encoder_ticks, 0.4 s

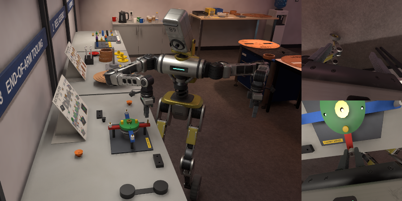R joints 79 33 -75 109 -96 102 128, 402 -103 142, -1 -1 -100, -81 -59 1, 17. L joints 87 121 -77 128 -82 98 -74, 199 470 187, 0 0 -100, 99 15 0, 110. Torso joints 389. Base. Camera 1658 371 877, -85 -30 -43, -35 94 2
2944,2425,1192,3286,956,3203,3500,17,3042,3426,1175,3504,1112,3159,1205,110,389,0,0,2048

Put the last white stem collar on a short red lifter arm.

2936,2406,1188,3274,944,3192,3502,0,3042,3426,1174,3504,1113,3158,1205,110,389,0,0,2048
